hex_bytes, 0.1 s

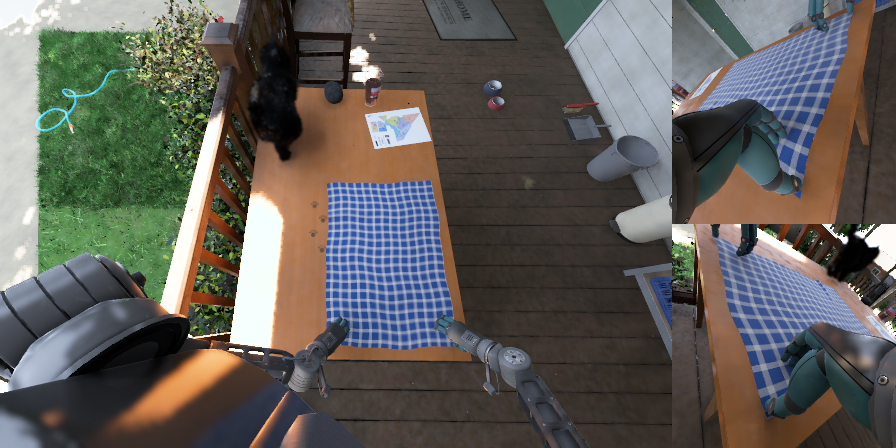R 382 911 -58, -1 100 0, -71 -1 71, 61, tips 16 9 124, 21 84 125, 4 84 125, -12 85 122. L -1 912 -62, 0 100 1, -70 0 -71, 61, tips 14 -8 124, 21 -83 125, 4 -84 125, -12 -84 122. Base. Camera 926, 0 93 36, 100 0 0

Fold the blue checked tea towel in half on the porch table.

8008008008008008005EA7F48047FE8008008008008008008008008008008008008008008005F380080080080080080080D7F980B800800800800800800
